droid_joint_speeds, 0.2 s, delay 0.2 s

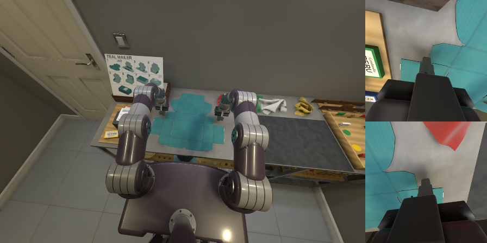R joints 3 71 10 60 0 38 -2, 570 -213 37, 0 -1 -100, -1 -100 1, 0. L joints 3 72 12 56 0 41 -3, 576 216 36, 0 0 -100, -1 -100 0, 0. Torso joints 780. Base. Head 6 58. Camera 13 7 851, 53 6 -85, 10 -99 0

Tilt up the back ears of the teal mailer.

[-0.02, 0.21, -0.01, -0.15, 0.01, -0.05, 0.04, 1.00, 0.00, 0.30, -0.08, -0.25, 0.01, 0.03, -0.02, 1.00, 0.002, 0.000, 0.000, 0.00, 0.00, 0.00]
